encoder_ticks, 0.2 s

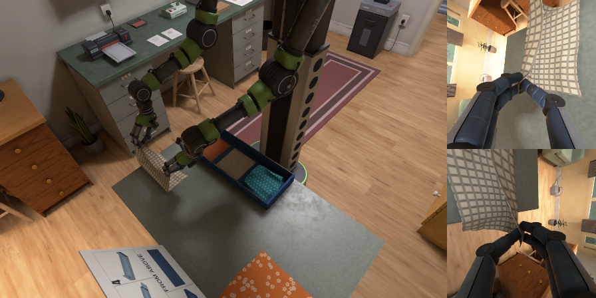R joints 2 17 60 8 -74 -14, 650 -175 97, 67 19 -71, 72 6 69, 0, tips 0 -5 146, 12 5 147, -12 6 148. L joints -13 18 57 19 -69 -7, 634 39 95, 65 -41 -64, -72 -5 -69, 0, tips 0 5 147, 12 -6 147, -12 -5 148. Torso joints 840. Base. Camera 828 678 950, -38 -52 -77, -75 65 -7
2070,2237,2734,2139,1205,1892,0,0,-5,146,12,5,147,-12,6,148,1895,2250,2693,2270,1266,1969,0,0,5,147,12,-6,147,-12,-5,148,840,0,0,2048

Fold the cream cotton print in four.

2066,2266,2710,2140,1208,1898,0,0,5,142,12,-3,143,-12,-3,144,1904,2283,2666,2269,1263,1958,0,0,-7,142,12,1,144,-12,5,144,840,0,0,2048
